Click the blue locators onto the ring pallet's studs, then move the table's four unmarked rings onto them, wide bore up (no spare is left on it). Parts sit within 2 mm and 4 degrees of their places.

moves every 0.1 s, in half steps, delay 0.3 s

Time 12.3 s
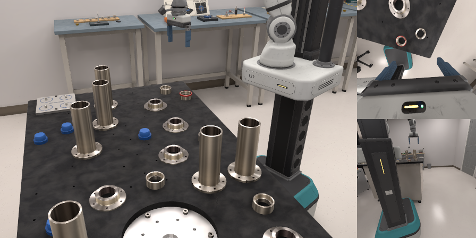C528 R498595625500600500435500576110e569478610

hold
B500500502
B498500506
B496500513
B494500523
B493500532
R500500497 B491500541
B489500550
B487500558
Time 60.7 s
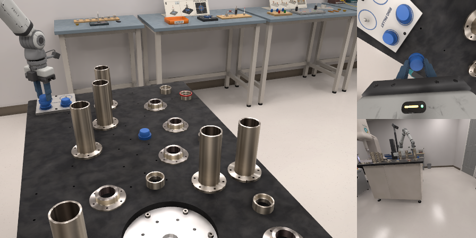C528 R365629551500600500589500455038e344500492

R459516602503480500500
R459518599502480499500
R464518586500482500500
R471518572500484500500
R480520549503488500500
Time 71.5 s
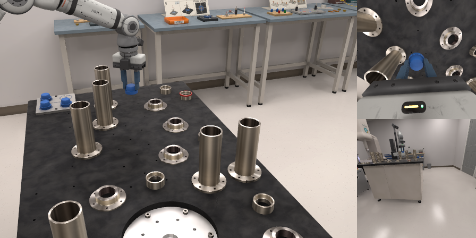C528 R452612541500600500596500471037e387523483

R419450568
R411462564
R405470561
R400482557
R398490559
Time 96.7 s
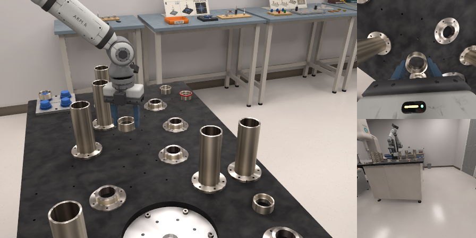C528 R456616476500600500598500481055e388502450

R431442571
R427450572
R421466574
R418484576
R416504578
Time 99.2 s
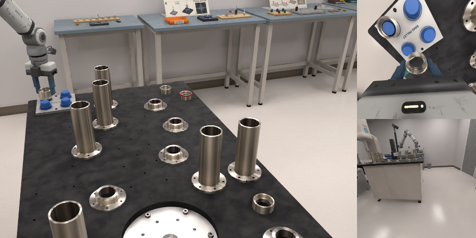C528 R359631568501600500598499478055e341509501

R495502507
R498500501
hold
hold
R500498500
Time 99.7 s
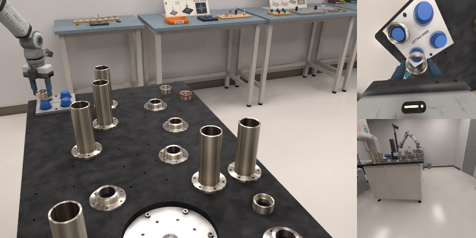C528 R354634573500600500597500478055e338513505

R500500500
R502508499
R502518499
R502526499
R500526500
R500524500
R500522500
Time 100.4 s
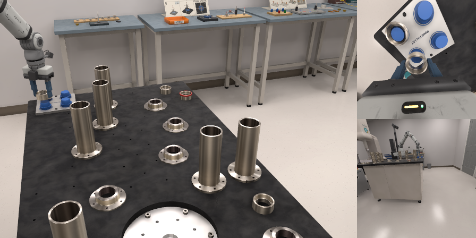C528 R354636573500600500598500478055e339515506

R500520500
R500514500
R502508499
R502506499500500500514
hold
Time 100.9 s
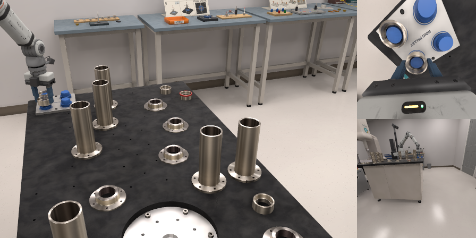C528 R354643573500600500598500478055e339519509

hold
hold
hold
hold
R500474497
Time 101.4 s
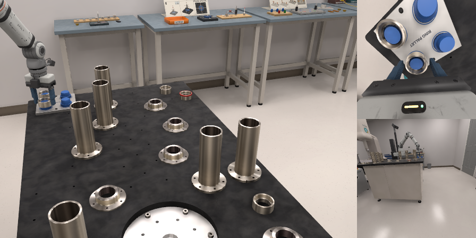C528 R355645573500600500598500478069e340520509

R504450492503502500500
R516430472507504499500
R531428449510506497500
R542430431512508496500
R545436422512508496500
R547442418510510497500
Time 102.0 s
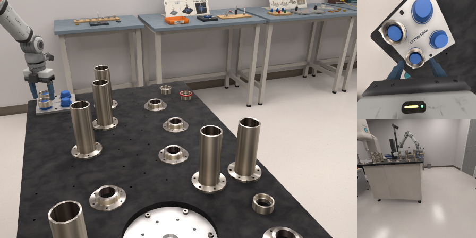C528 R356636570500600502597500477069e340513505

R550444419510510497500
R552444417512512496500
R552444417512514496500
R554442420509516495500
R559442427509516495500
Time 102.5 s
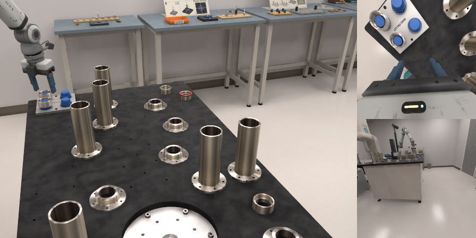C528 R367620551504599513595500469069e343494485

R572454437509518495500
R589470444509518495500
R602490454506520495500
R607502460506522495500
R608510465508524494500
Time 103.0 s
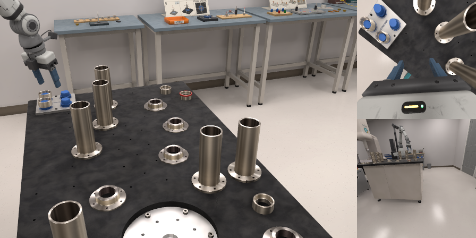C528 R382606532510597522590500456069e343482464

R609512466508524494500
R610514468508524494500
R610518468507526492500
R609520469505528493500
R604520470505528493500
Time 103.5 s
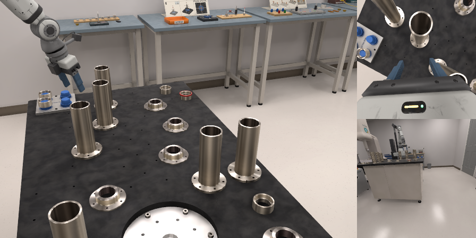C528 R409606521519595526580500440069e353483460

R594518473505526493500
R578518476503522495500
R556516483502516496500
R537514488500512497500
R519508495
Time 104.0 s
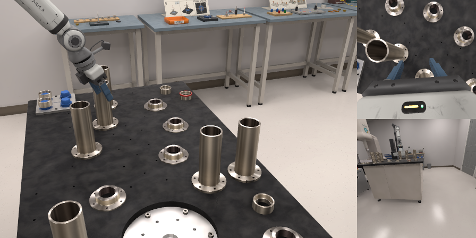C528 R436611513529592525564500423069e367490460

hold
hold
hold
B497500500
B488500500
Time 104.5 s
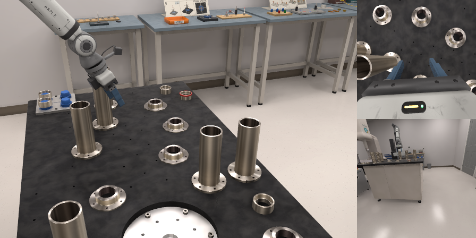C528 R445614511533592523557500418069e372493461

B476500500
B465500500
B459500500
B458500500
B462500500
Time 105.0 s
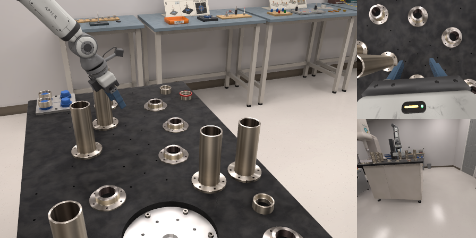C528 R447614505533592523557500418069e374493457

B469500500
R498500501 B481500501
B490500499
B488500497
B478500492
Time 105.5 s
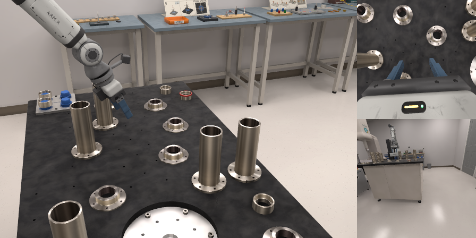C528 R454614488533592523557500418069e381493439

B468500486
B461501479
B456501475
B453502473
R500500497502502499500 B454502474
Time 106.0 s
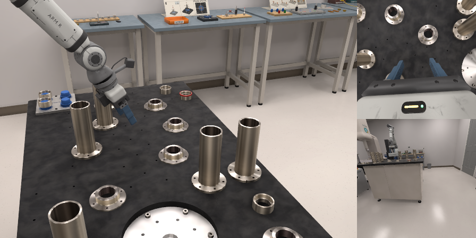C528 R459614476534592522556500417069e385493430

R502500499 B458502475
R501500502500500500500 B466502478
R500500503 B475502485
B486503492
hold
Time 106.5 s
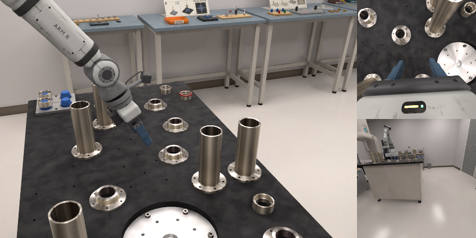C528 R474614447536591520549500413069e397493405

hold
R498500501
hold
hold
hold
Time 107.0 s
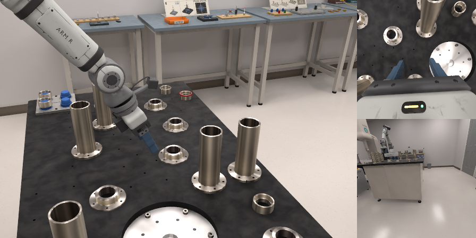C528 R477614440536591520548500412069e400493398

hold
R518486488500502500500 B500500500
R540474476500504500500
R568476463502506499500
R587486455502506499500
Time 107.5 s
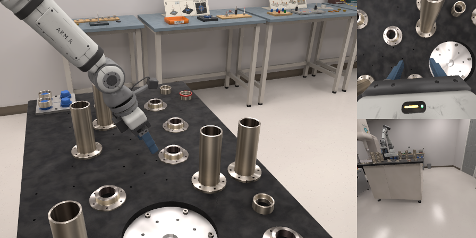C528 R477614440536591520548500412069e400493398

R599496451500508500500
R605500449499510498500
R606504450500510497500
R606506453500508497500
R607510455500508497500
